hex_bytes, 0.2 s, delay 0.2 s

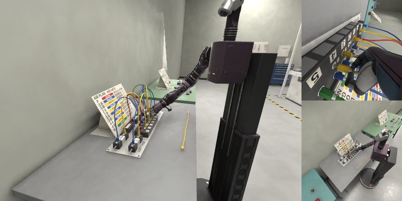R -3 460 1055, -80 56 21, -25 0 -97, 0, tips 14 31 89, 16 45 91, 6 38 53, -8 36 47, -18 35 43. Base. Camera 541, 1 31 95, 100 -2 0

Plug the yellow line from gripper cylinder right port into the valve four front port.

800800800800800800FFF800800800800800800800800800800800800800800800800800800
